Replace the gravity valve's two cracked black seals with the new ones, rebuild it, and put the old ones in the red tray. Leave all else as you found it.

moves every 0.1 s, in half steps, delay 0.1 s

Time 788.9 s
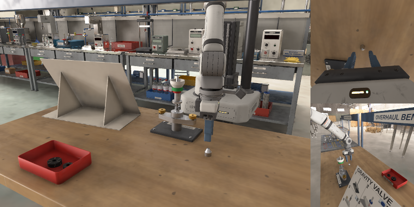C519 R541595434499600499472498404040e556476504

R500508500500462500500
R500508500500462500500
R500508500501464502500
R500510500501464502500
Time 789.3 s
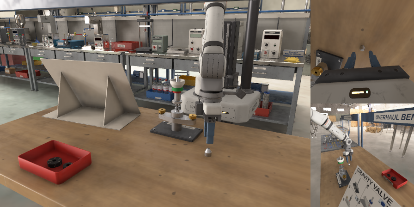C519 R541597433500600498499498400040e556477503

R500510500500462500500
R500510500500462500500
R500510500500462500500
R500512500500462500500
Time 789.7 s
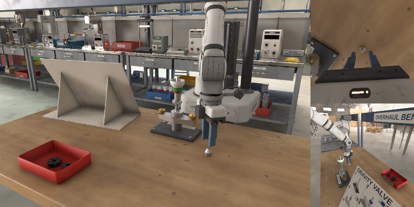C519 R541599433499600499526499403040e556478502

R498512501500464500500
R498512501500466500500
R500512500500468500500
R502512499500474500500
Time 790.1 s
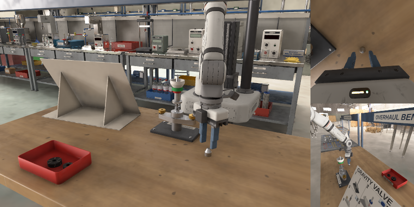C519 R541601433500600499548499412040e556479501

R500508500500480500500
R501504502500488500500
hold
hold
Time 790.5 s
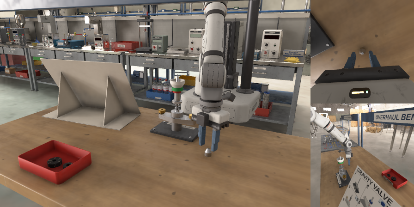C519 R541604433500600499563499422040e556480500

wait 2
R500500500
R500502500
R500506500
R500510500
R500512500
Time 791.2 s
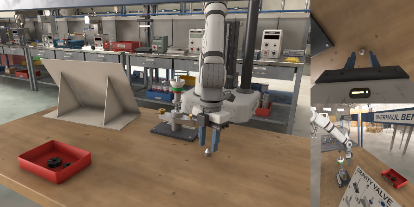C519 R541604433500600499563499423040e556480500

R500512500
R500512500
R501510502
R501510502
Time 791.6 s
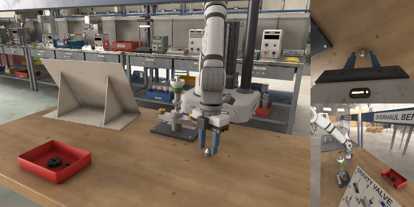C519 R541607433500600499563499423040e555482498

R500510500
R500510500
R500508500
R500508500
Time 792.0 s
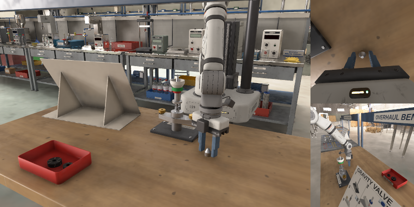C519 R541609433500600499563499423040e555483497

R500506500
R500506500
hold
hold
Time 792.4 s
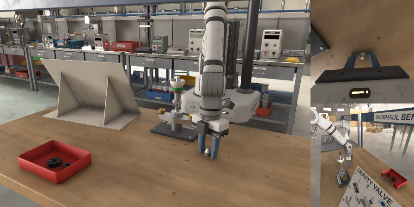C519 R541611433500600499563499423040e555483496

hold
R500500500500500500460
hold
hold
hold
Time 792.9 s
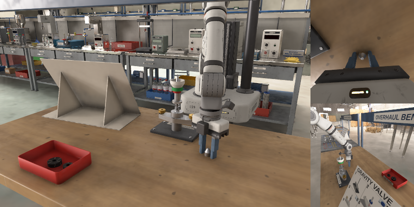C519 R541611433500600499563499423030e555484496

hold
hold
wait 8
R500496500
R500492500
